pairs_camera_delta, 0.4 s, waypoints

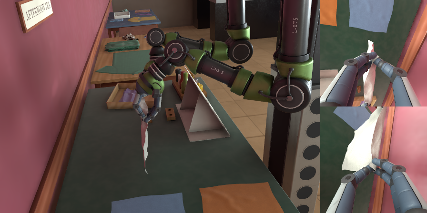R -70 -50 1188, -42 86 -29, -62 -51 -60, 0, tips 0 -4 145, 12 5 147, -12 3 147. L -48 33 1002, -15 91 40, -98 -7 -21, 0, tips 0 6 145, 12 -1 147, -12 -3 148. Base. Camera 743, -7 -90 -42

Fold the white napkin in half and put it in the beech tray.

R: position x=-1 y=-2 z=-1 rotation rx=-0.1 ry=+0.1 rz=+0.0 thumb thumb_x=+0 thumb_y=+19 thumb_z=-11 index index_x=+0 index_y=-16 index_z=-8 middle middle_x=+0 middle_y=-15 middle_z=-9 | L: position x=-1 y=-1 z=-1 rotation rx=+0.0 ry=-0.1 rz=+0.2 grip=+1 thumb thumb_x=+0 thumb_y=-20 thumb_z=-11 index index_x=+0 index_y=+17 index_z=-9 middle middle_x=+0 middle_y=+18 middle_z=-9 | base forward=+0 left=+0 turn_left=+0.0
